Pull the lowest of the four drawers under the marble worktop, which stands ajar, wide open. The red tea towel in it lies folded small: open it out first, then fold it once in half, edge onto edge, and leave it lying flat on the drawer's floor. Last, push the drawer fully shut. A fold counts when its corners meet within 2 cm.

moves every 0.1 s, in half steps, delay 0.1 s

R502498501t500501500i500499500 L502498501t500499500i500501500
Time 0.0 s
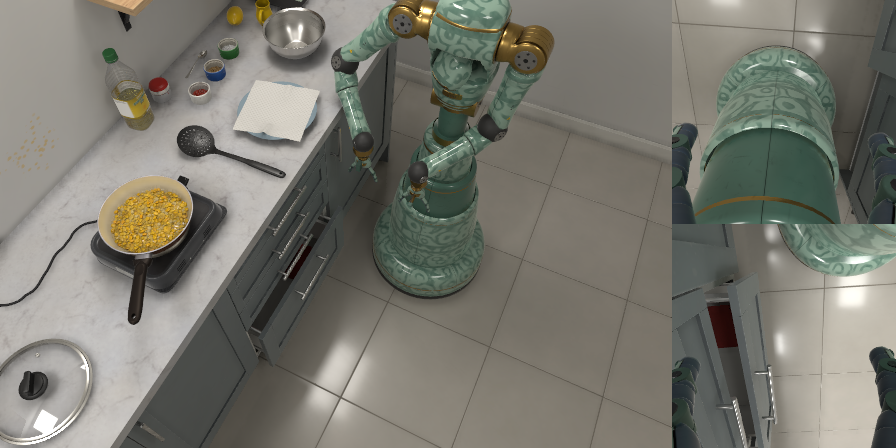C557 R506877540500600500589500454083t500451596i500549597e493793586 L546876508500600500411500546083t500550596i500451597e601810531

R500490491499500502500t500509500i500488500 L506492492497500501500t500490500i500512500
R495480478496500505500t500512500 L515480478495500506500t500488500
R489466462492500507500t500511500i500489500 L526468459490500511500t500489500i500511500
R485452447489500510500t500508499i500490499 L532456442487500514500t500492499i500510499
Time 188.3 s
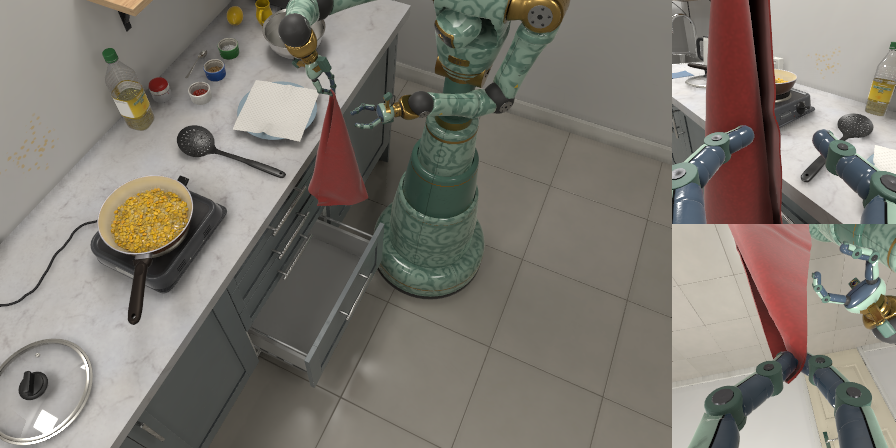C557 R484727484539591488552489585000t500501596i500508599e476712547 L499762497403500475475500597030t500520597i500479597e598779529

hold
hold
hold
hold
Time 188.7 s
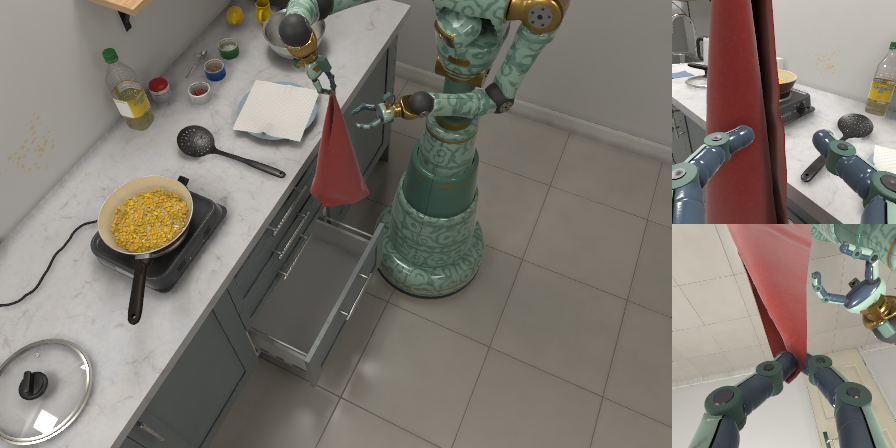C557 R484727484539591488552489585000t500501596i500508599e476712547 L499762497403500475475500597030t500520597i500479597e598779529

hold
hold
hold
hold
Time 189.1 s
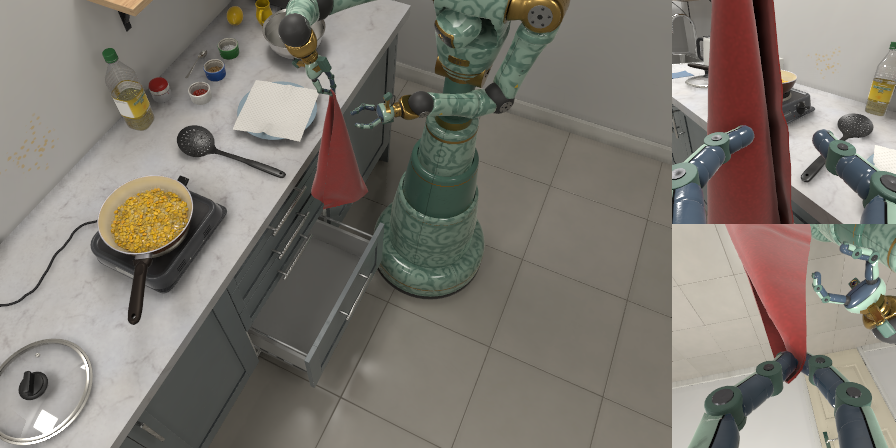C557 R484727484539591488552489585000t500501596i500508599e476712547 L499762497403500475475500597030t500520597i500479597e598779529

hold
hold
hold
hold
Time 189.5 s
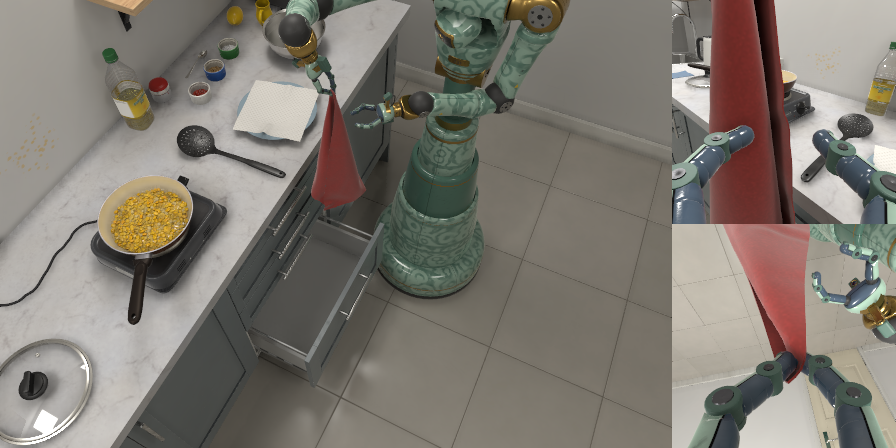C557 R484727484539591488552489585000t500501596i500508599e476712547 L499762497403500475475500597030t500520597i500479597e598779529

hold
hold
hold
hold
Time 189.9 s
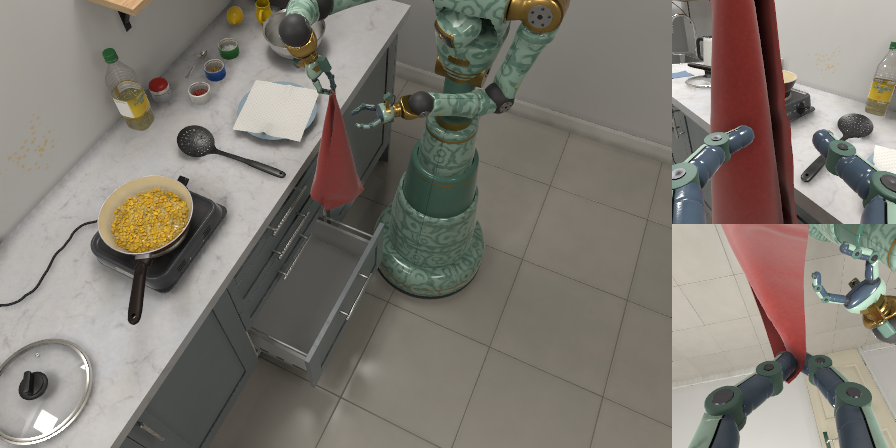C557 R484727484539591488552489585000t500501596i500508599e476712547 L499762497403500475475500597030t500520597i500479597e598779529

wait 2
Le502500483
Le507498465
Le510494455
Le510492455
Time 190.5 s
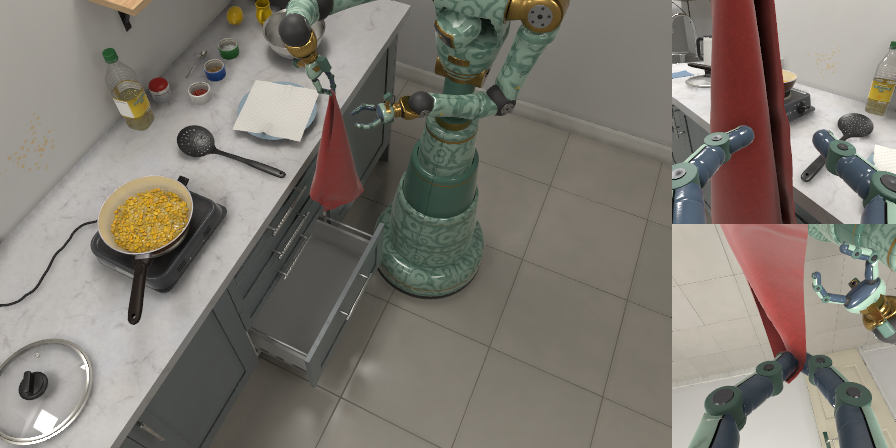C557 R484727484539591488552489585000t500501596i500508599e476712547 L499762497403500475475500597030t500520597i500479597e600778524

Le507492456
L502498501e505490455
L497498501501496498500t500494500i500505500e497490467
L492498498504492493500
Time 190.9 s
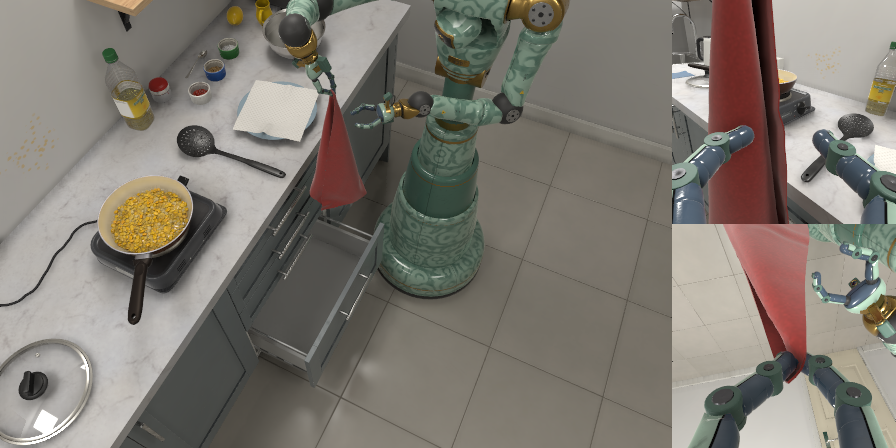C557 R484727484539591488552489585000t500501596i500508599e476712547 L499762497403501474474500597030t500520597i500480597e601777516

L484496496506488485500i500505500
L477494497507486479500t500496499i500506499
L475496496507486479500t500500499i500502500
L476498494507488483500t500501500
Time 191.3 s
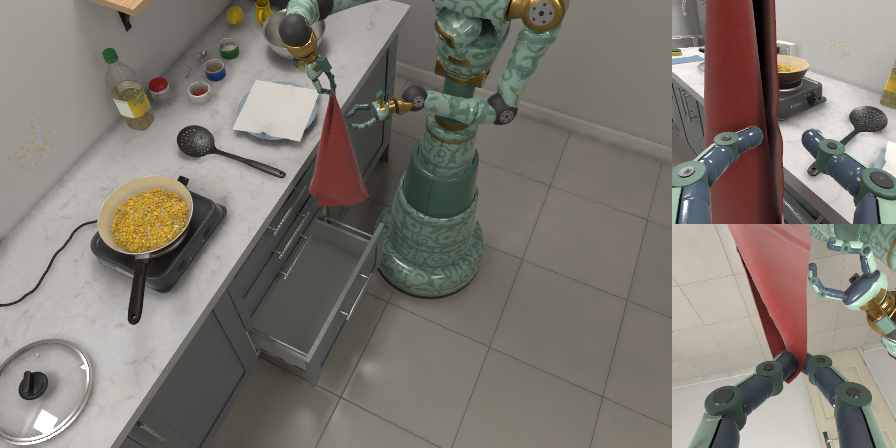C557 R484727484539591488552489585000t500501596i500508599e476712547 L494762496407513466466500594017t500514596i500486597e593775517

L479498493504492488500
L480500491
L481502492
L481504492
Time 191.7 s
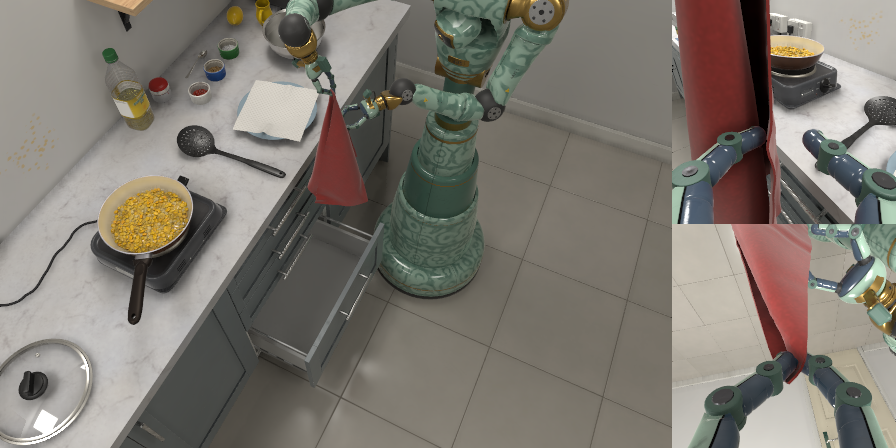C557 R484727484539591488552489585000t500501596i500508599e476712547 L489763494410521462461500592018t500515596i500486597e587773517

L488502493
L496500498
hold
hold
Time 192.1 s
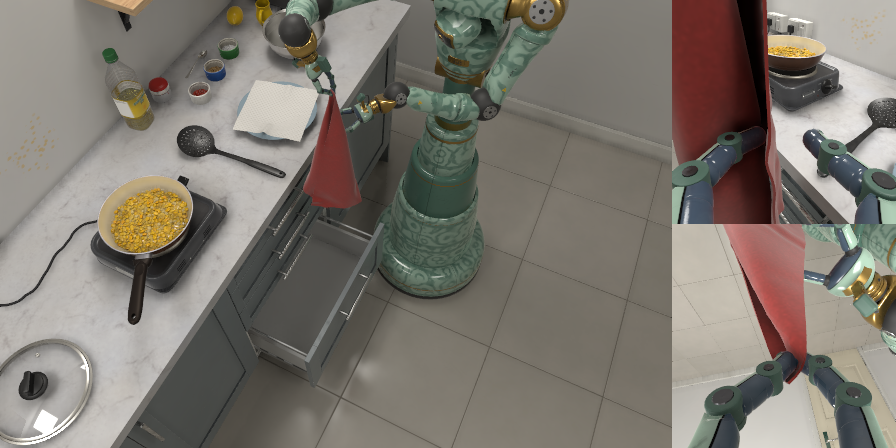C557 R484727484539591488552489585000t500501596i500508599e476712547 L486763493410521462461500592018t500515596i500486597e586772517

Lt500495500i500505500
hold
Lt500495500i500505500
Lt500495500i500505500
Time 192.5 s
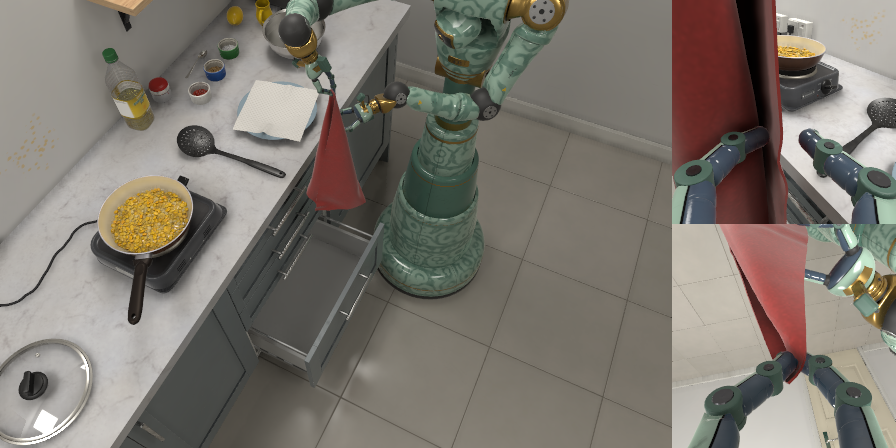C557 R484727484539591488552489585000t500501596i500508599e476712547 L486763493410521462461500592011t500511596i500489597e586772517

Lt500495500i500505500
Lt500495500i500505500
Lt500495500i500506500
Lt500495500i500506500
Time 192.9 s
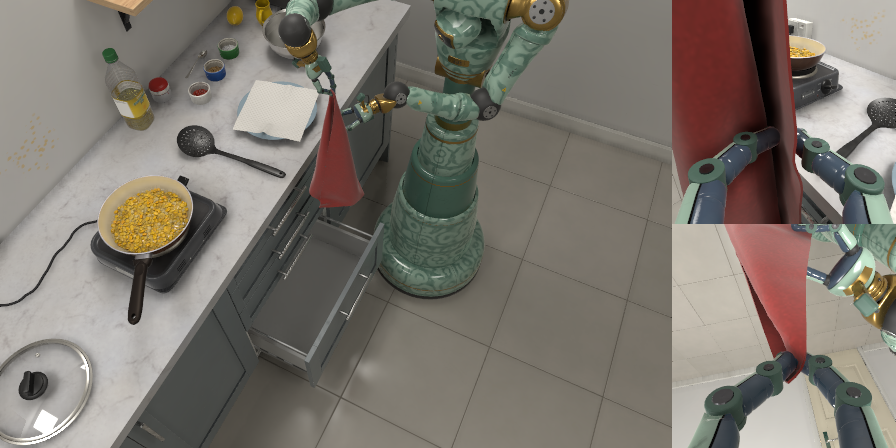C557 R484727484539591488552489585000t500501596i500508599e476712547 L486763493410521462461500592000t500506597i500494597e586772517

Lt500494499i500506499
Lt500493499i500508499
Lt500494497i500509496
Lt500487493i500520489
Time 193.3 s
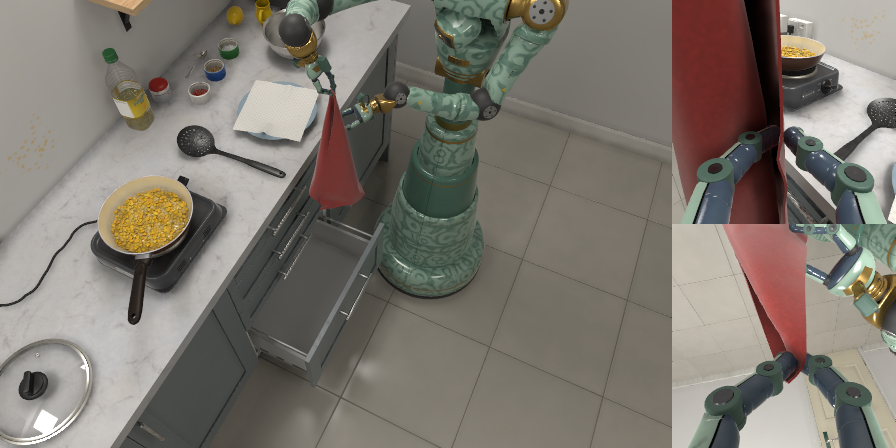C557 R484727484539591488552489585000t500501596i500508599e476712547 L486763493410521462461500592000t500505598i500494599e586772517

Lt500480488i500528481
Lt500479487i500529479
hold
hold
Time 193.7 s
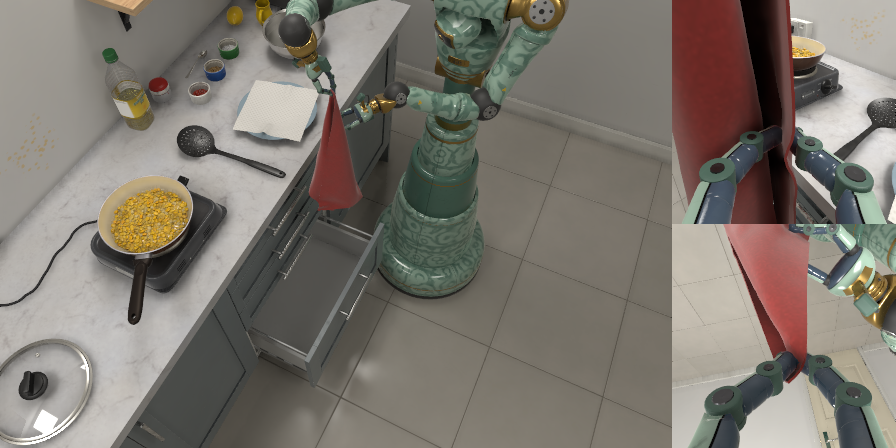C557 R484727484539591488552489585000t500501596i500508599e476712547 L486763493410521462461500592000t500504598i500495599e586772517

hold
hold
hold
hold
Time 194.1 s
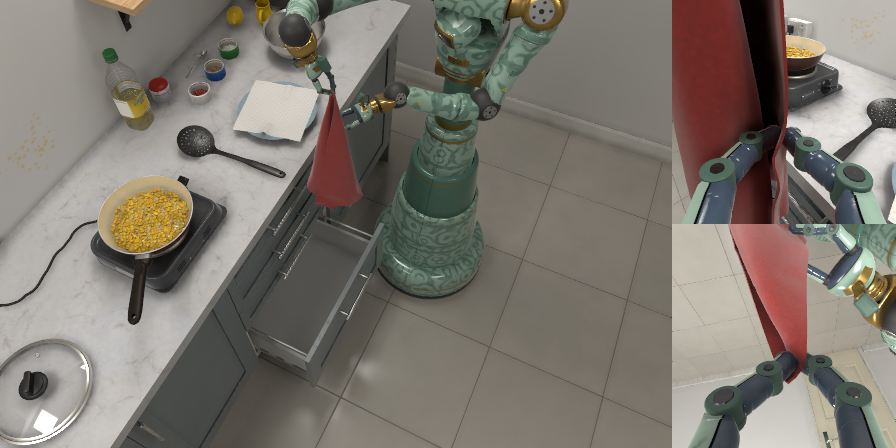C557 R484727484539591488552489585000t500501596i500508599e476712547 L486763493410521462461500592000t500503597i500495599e586772517

hold
Lt500484490
hold
hold
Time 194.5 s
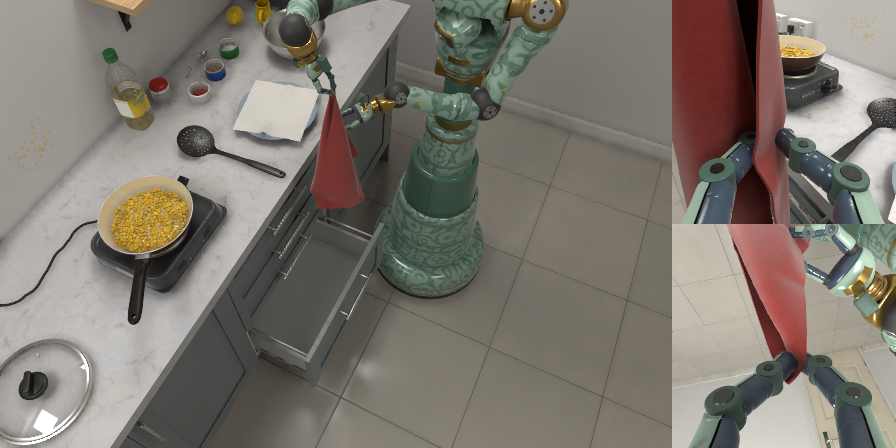C557 R484727484539591488552489585000t500501596i500508599e476712547 L486763493410521462461500592000t500500596i500494599e586772517

hold
hold
hold
hold
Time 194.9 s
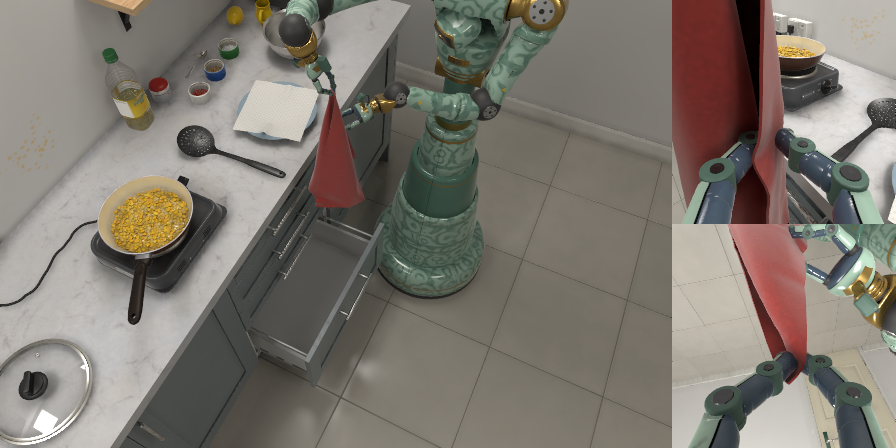C557 R484727484539591488552489585000t500501596i500508599e476712547 L486763493410521462461500592000t500500596i500494599e586772517

hold
hold
hold
hold
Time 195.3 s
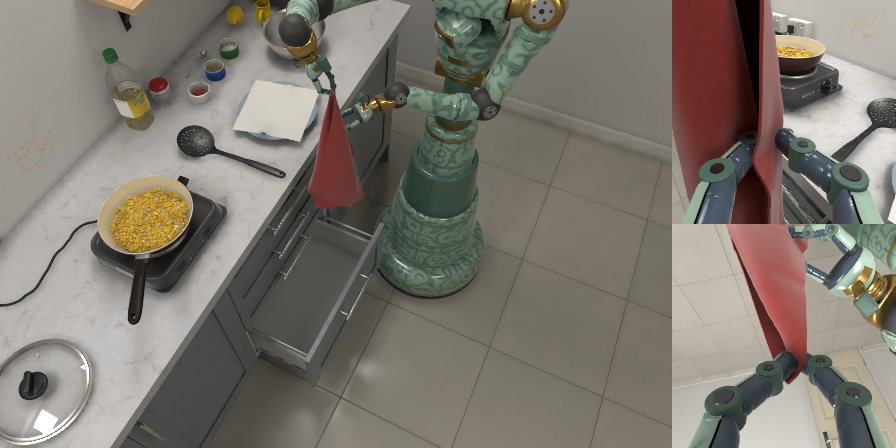C557 R484727484539591488552489585000t500501596i500508599e476712547 L486763493410521462461500592000t500500596i500494599e586772517

hold
hold
hold
hold
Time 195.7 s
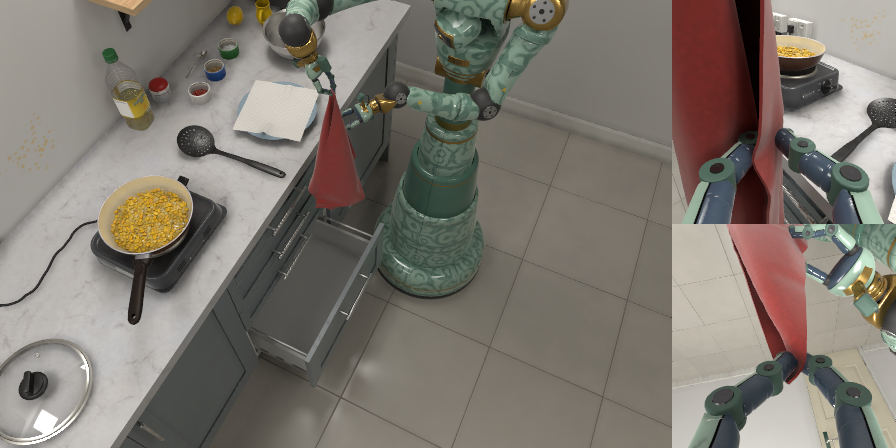C557 R484727484539591488552489585000t500501596i500508599e476712547 L486763493410521462461500592000t500500596i500494599e586772517

hold
hold
hold
hold
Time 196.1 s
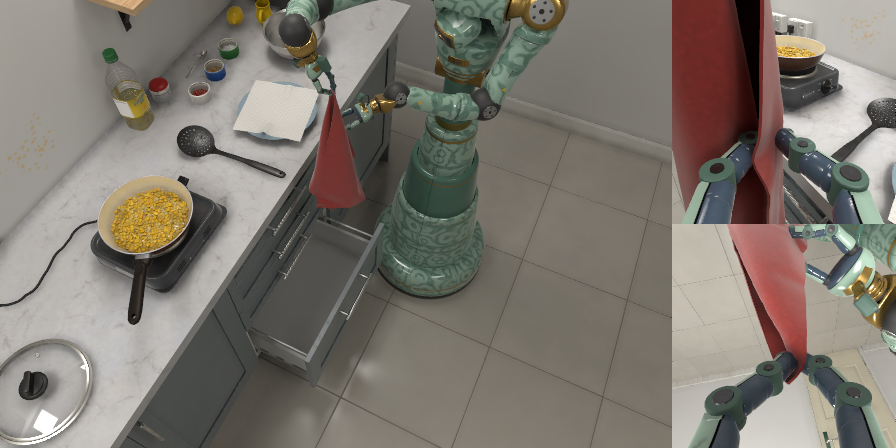C557 R484727484539591488552489585000t500501596i500508599e476712547 L486763493410521462461500592000t500500596i500494599e586772517

hold
hold
hold
hold
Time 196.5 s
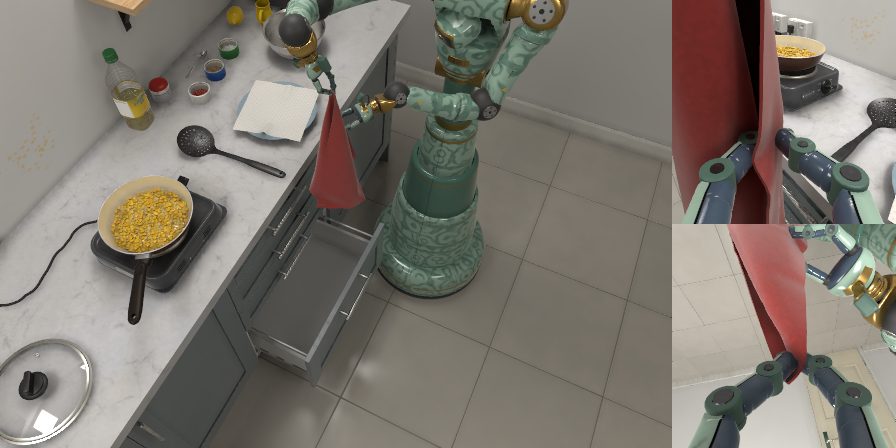C557 R484727484539591488552489585000t500501596i500508599e476712547 L486763493410521462461500592000t500500596i500494599e586772517

hold
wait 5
R504498502503504499500 L504496500501502498500
R501500503504512497500 L505496498499504497500
R497502501509524496500 L509496496498506495500
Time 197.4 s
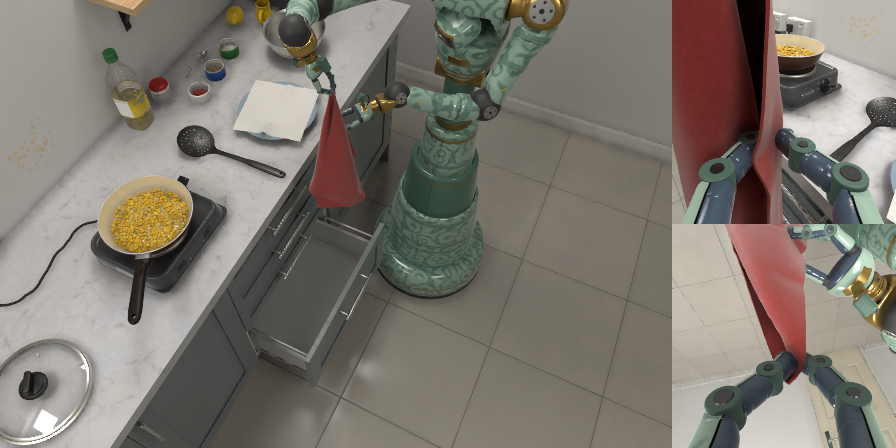C557 R484727484539591488555487582000t500501596i500508599e476712547 L486763492409522463463500593000t500500596i500494599e586772516

R495504502513532493500 L510496494498508495500
R495504502514538491500 L512496495499510493500
R494504503516542491500 L513494493499512493500
R494504503516542491500 L512494495499512493500e511480454
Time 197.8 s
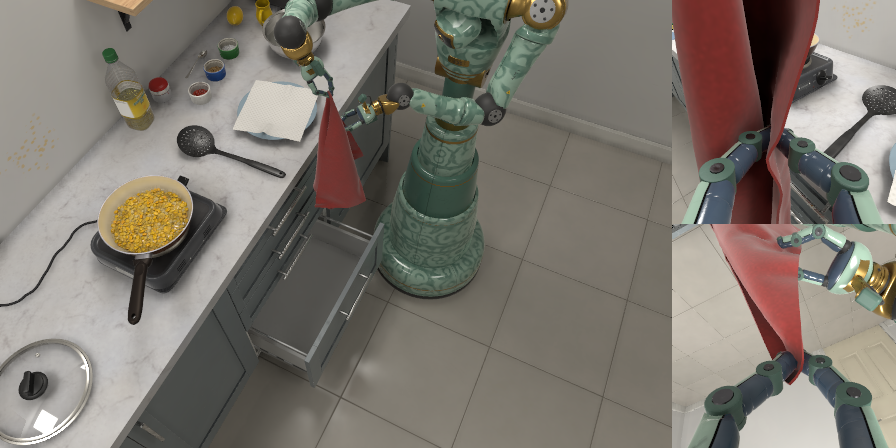C557 R482728484542590487574475562000t500501596i500508599e476713548 L488763491408526470470503595000t500500596i500494599e588770509

R495504502516542491500 L512494495499512493500e510480455
R495504502516542491500 L511494492500512491500t500485490
R493504501516542491500 L512494490500512491500
R492504503516542491500 L512494495499512493500
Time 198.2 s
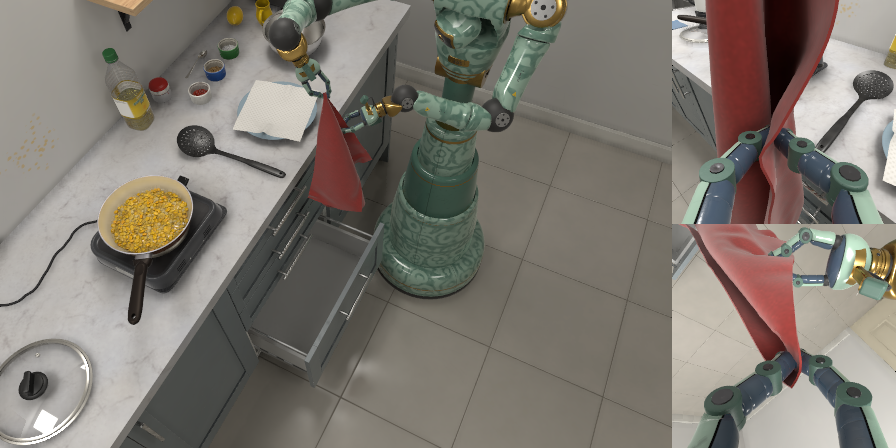C557 R480730484544589484587463532000t500501597i500507599e476713549 L490762489408532478478505598000t500500596i500494599e591766500

R494504503516542491500 L511494497499512493500
R494504503516542491500 L510494494498512492500
R495506502516542491500 L511494492497512492500
R495506502515542490500 L513496493499512493500
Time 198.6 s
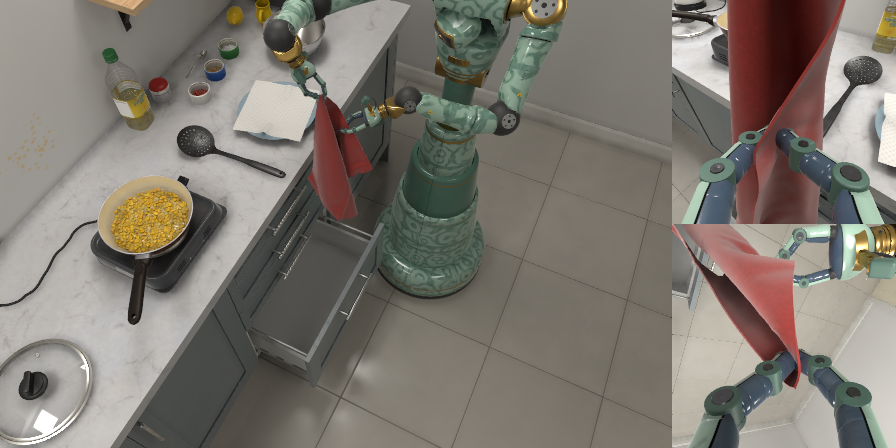C557 R477731484544588481589454498000t500501597i500506599e475714550 L492761488408537486488507599000t500500596i500494599e592762494

R495504502515542490500 L512494495499512493500
R494504503516542491500 L512494495499512493500
R494506503518540491500e499494502 L512494495498512490500
R495510504520540488500 L511494492498512490500
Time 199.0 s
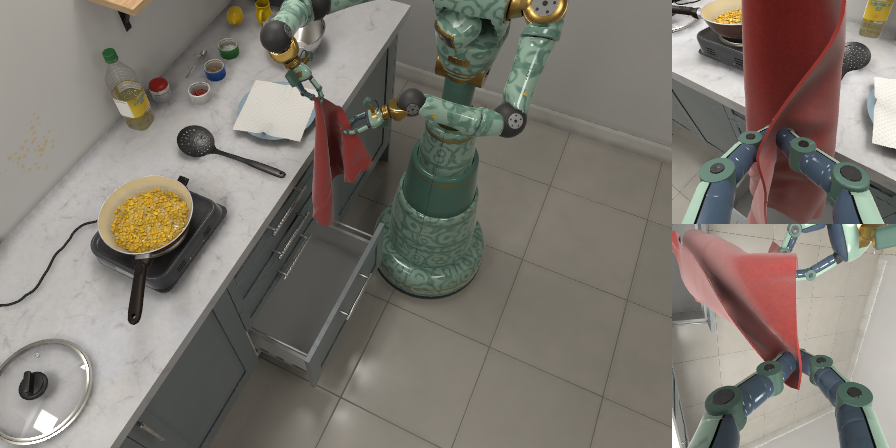C557 R475733485545587478580450466000t500501597i500507599e474714552 L494760487410543494497508600000t500500596i500494599e594757488

R497512505521540486500 L511494492496514491500
R501512507522538484500 L513494493493514492500
R500514509522536484500 L514492496493514492500
R497518510522536484500 L512490495493514492500
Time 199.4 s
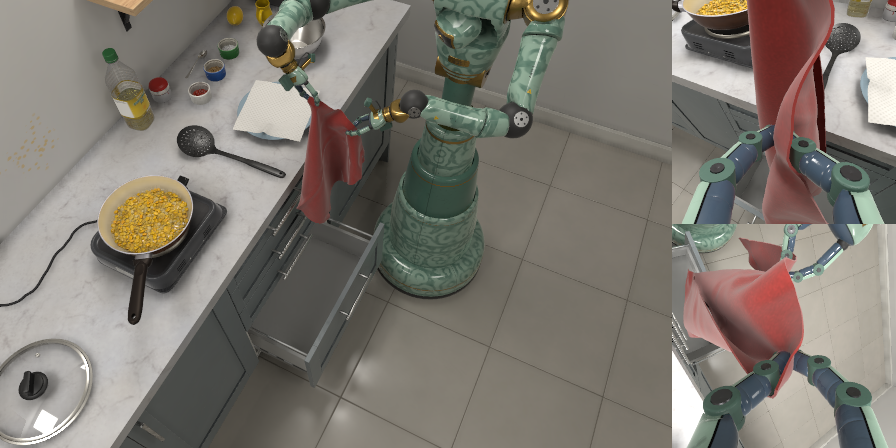C557 R474736486548585479560451437000t500500597i500506598e474715553 L496759485413549501508512599000t500501596i500494599e595752483

R499518511522536484500 L512492495494514490500
R500516509523536483500i500474482 L511492497494514490500
R500516509523536483500i500473481 L512492495493512492500e500470482
R500518509524536485500 L512492495491512491500
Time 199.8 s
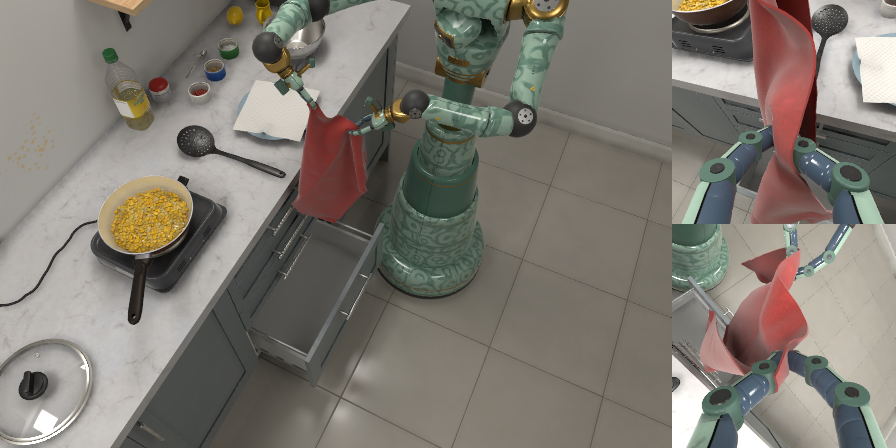C557 R473740487553582480533458416000t500499597i500505598e474717554 L497758484417555507519516597000t500500596i500494599e596746480

R500518509524536485500 L512492495492514489500
R500516509522536484500 L512492495494514490500
R500516509523536483500 L512492495493514492500
R500516509523536483500 L514492496493514492500
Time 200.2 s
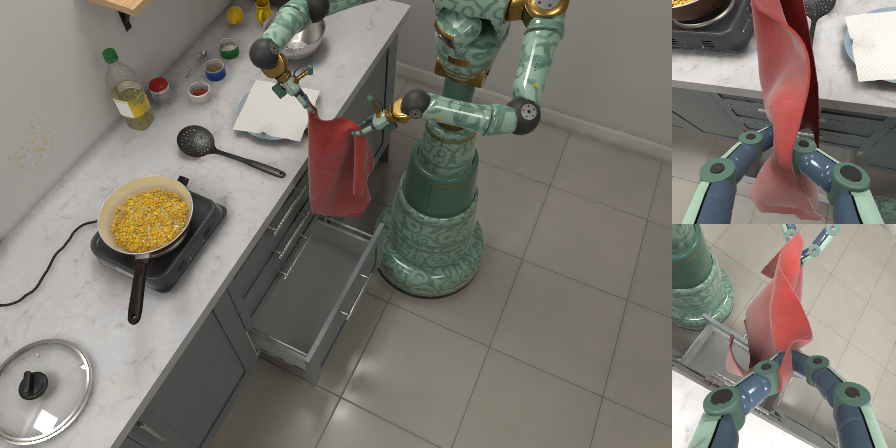C557 R472744489557579479504472404000t500500597i500505598e474719555 L499757482422562512530519593000t500501596i500494599e595741477

R500518509522536484500 L514494496493514492500
R502516510522536484500 L512492495493514492500
R500516509522536484500 L510492494494512490500
R500514509520530488500e497498501 L509492496495510493500
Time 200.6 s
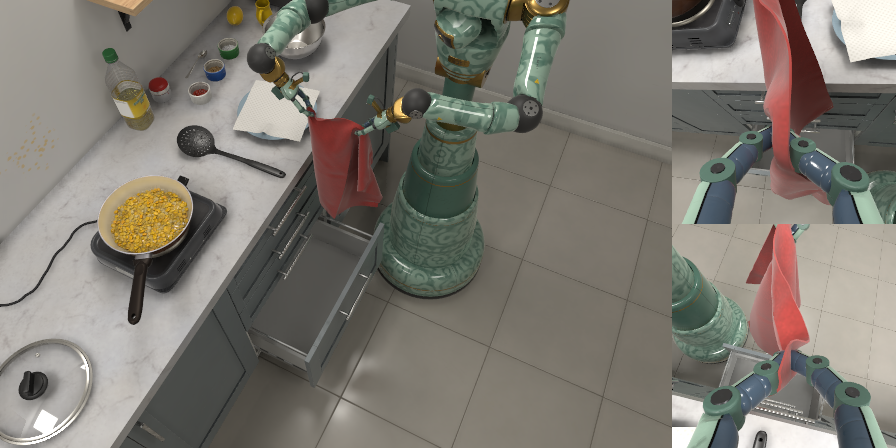C557 R471748490561576476475490404000t500501596i500509600e473721558 L501756481428568517541521589000t500501596i500494599e595738476

R501510507515522490500i500468478 L508494497496508495500
R503504504508516493500t500514491 L507496499497506496500
R504502505506510497500 L506496501497504496500
hold
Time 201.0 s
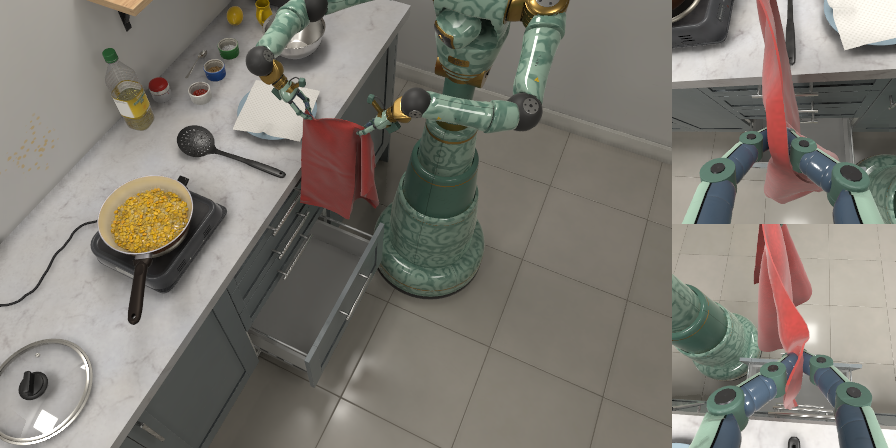C557 R471750491562574475463499407000t500504595i500508600e473721559 L502755481432571518546522586000t500501596i500494599e594736475

hold
hold
hold
hold
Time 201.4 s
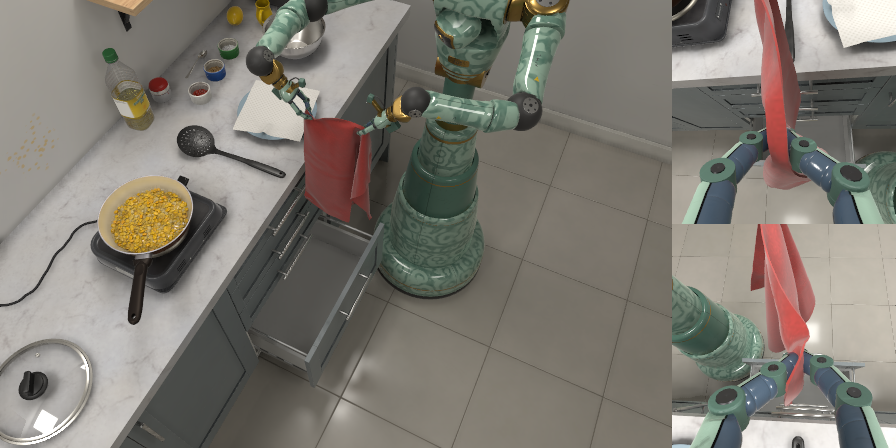C557 R471750491562574475463500407000t500504595i500508600e473721559 L502755481432571518546522586000t500501596i500494599e594736475

R506498501
hold
hold
R504498502
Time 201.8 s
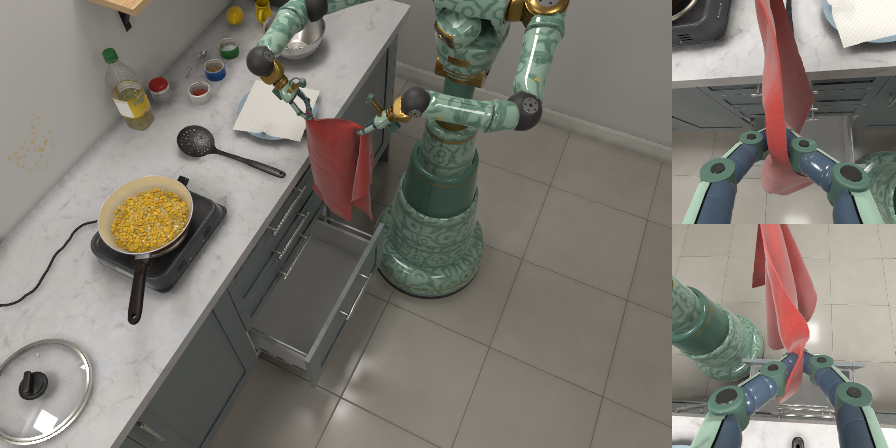C557 R471750491562574475463500407000t500504595i500508600e473721559 L502755481432571518546522586000t500501596i500494599e594736475

hold
hold
hold
hold
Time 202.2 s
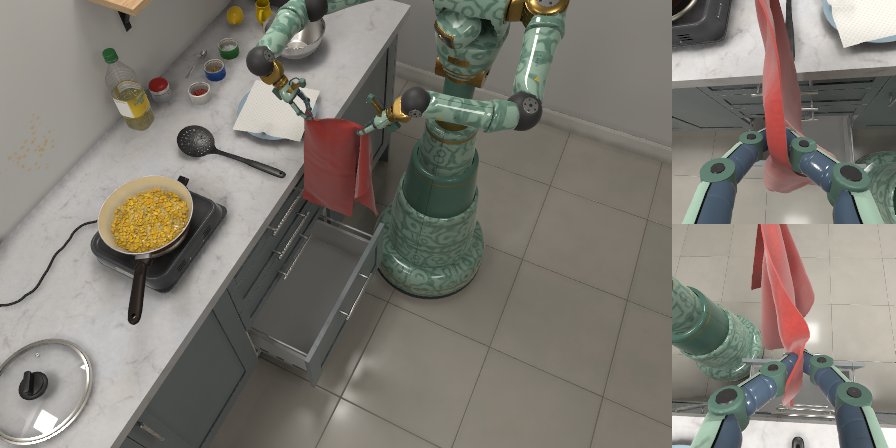C557 R471750491562574475463500407000t500504595i500508600e473721559 L502755481432571518546522586000t500501596i500494599e594736475

hold
Re503510490
Re507524488
Re509530487
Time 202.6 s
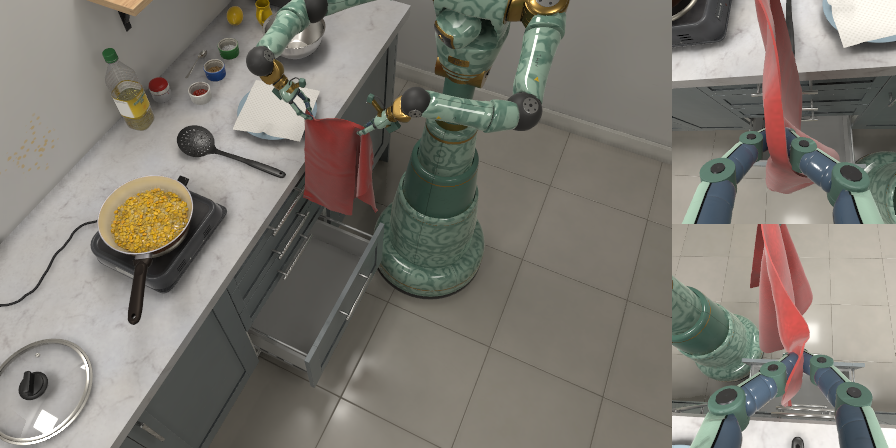C557 R471750491562574475463500407000t500504595i500508600e473724559 L502755481432571518546522586000t500501596i500494599e594736475

Re510530485
Re510530481
Re513530480
Re515532476
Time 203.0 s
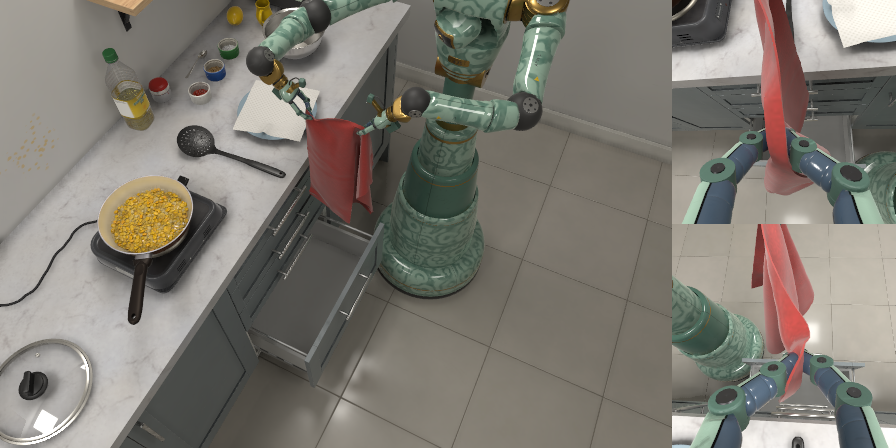C557 R471750491562574475463500407000t500504595i500508600e475730556 L502755481432571518546522586000t500501596i500494599e594736475

Re517530477
Re518528474
Re520526470
Re518520474
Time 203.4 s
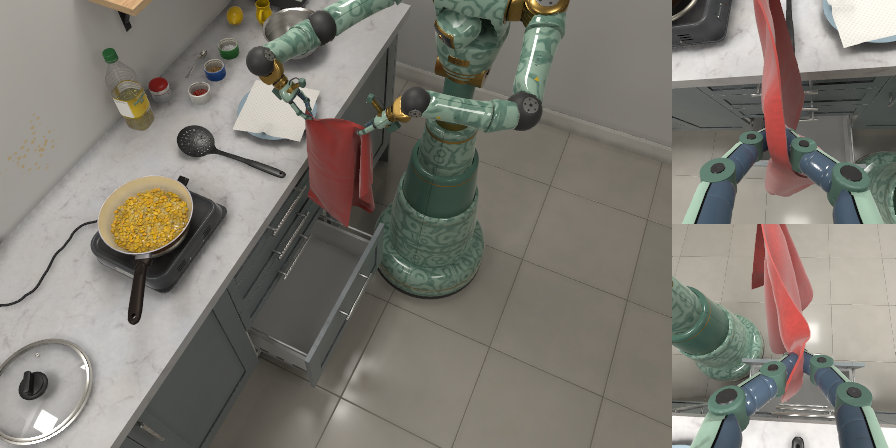C557 R471750491562574475462500407000t500504595i500508600e479737552 L502755481432571518546522586000t500501596i500494599e594736475

hold
hold
hold
hold
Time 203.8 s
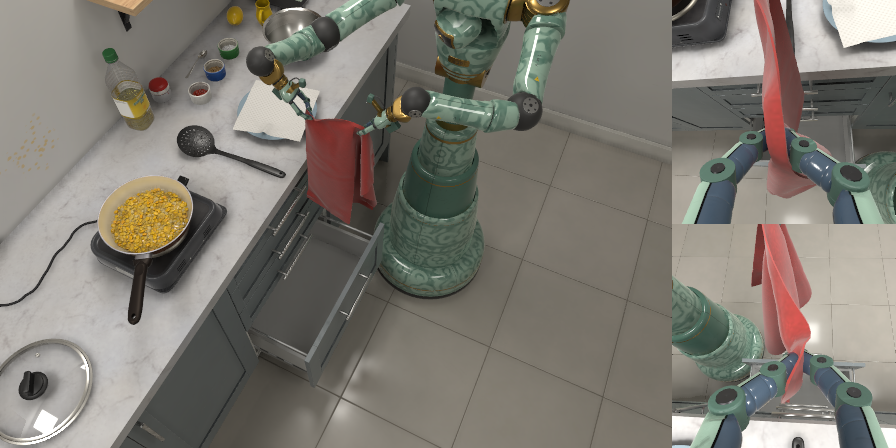C557 R471750491562574475463500407000t500504595i500508600e480738551 L502755481432571518546522586000t500501596i500494599e594736475

hold
hold
R507506504497508496500 L503496499496496495500
R510516507495518493500e497518532 L502496496489492490500
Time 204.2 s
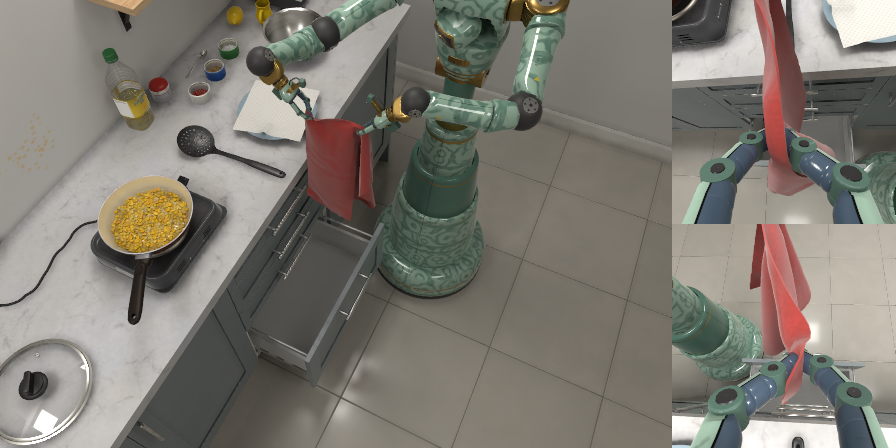C557 R471751491562574473460500408000t500504595i500508600e480739552 L502755480433572517545522586000t500501596i500494599e594735475

R514526512493526492500e493524553 L497494496482490483500
R518534514492532489500e498530560 L497494496478488482500
R519536512490534488500e506534557 L497494494476486481500
R519536510490534488500 L497494492477484479500
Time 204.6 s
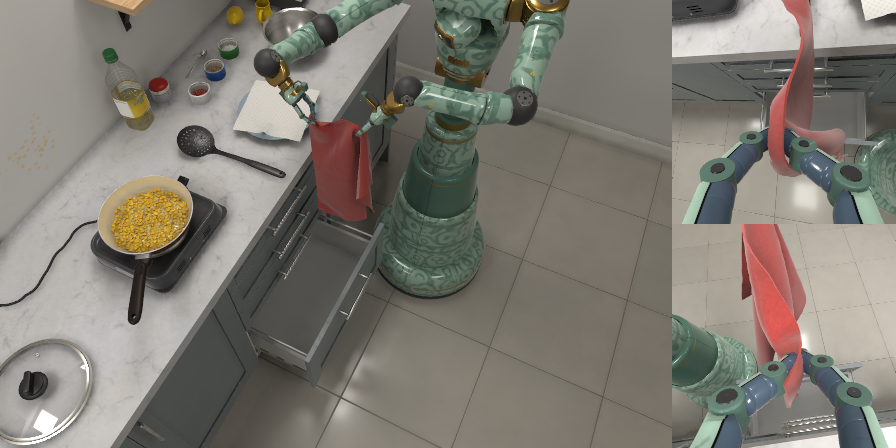C557 R474758493560567455441498419000t500504595i500508600e480746565 L501755479442582500541530586000t500501596i500494599e589729475

R519536510490534488500 L497494492477484479500
R522536509490534488500 L497494492477484479500
R526534507489534490500t500514490 L497494492479480480500
R530532502489534492500 L497494492481476481500
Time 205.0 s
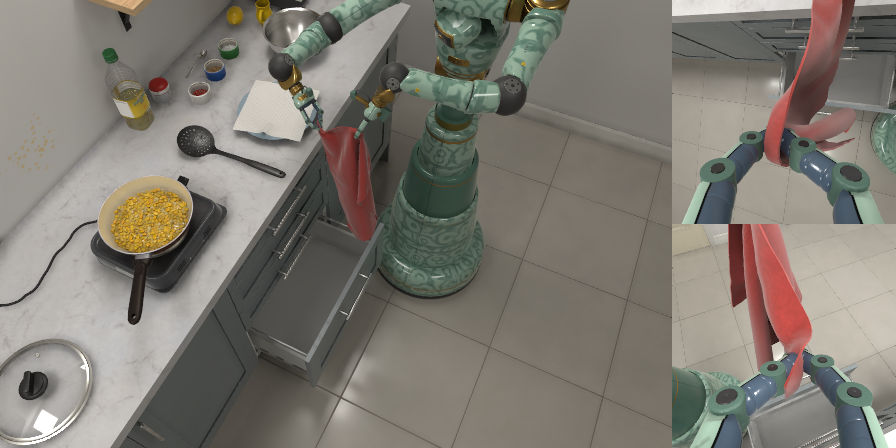C557 R478766494551558436422499437000t500504595i500509600e484754577 L500754476458588479535537586000t500501596i500494599e581723478

R538530497489532492500 L499492493482474483500
R541530495488532493500 L498492495482472486500
R544528494488532496500 L497494494485470485500
R544528494488532496500 L497494494485470485500
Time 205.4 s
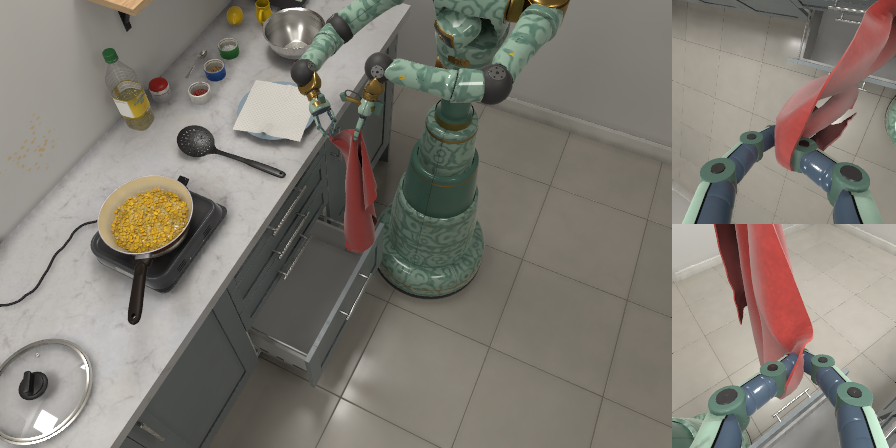C557 R485773493536550421409499458000t500504595i500509600e493762585 L499753474475588461522545587000t500501596i500494599e572719482

R542528493489532494500 L497496496485470485500
R540526492489530494500 L498496495486472488500
R532518494490524497500 L500494496489478492500
R522512498494514499500t500514490 L501494498492486494500
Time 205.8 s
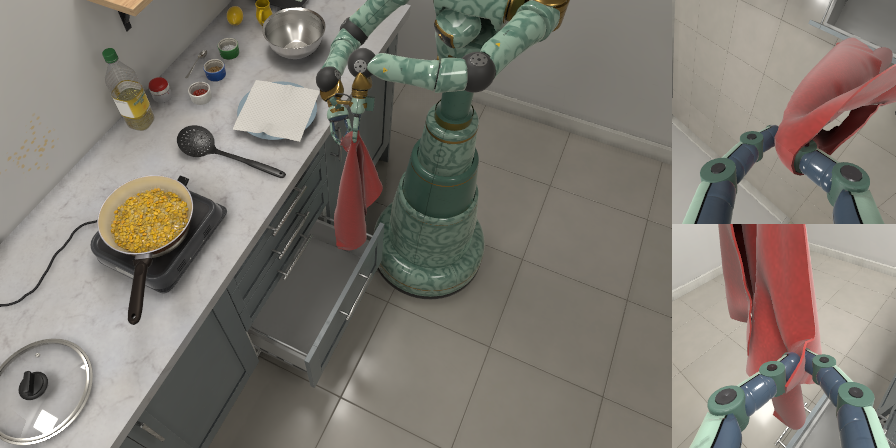C557 R493778491520542411402500478000t500504595i500510600e503769589 L498752473492585449509552585000t500501596i500495599e565717489

R511504501498506499500t500507494i500474484
R504500505t500499498i500485492 L504498500498498499500
R502496505t500483501i500503496 Li500528480
R502496505t500491502i500497497
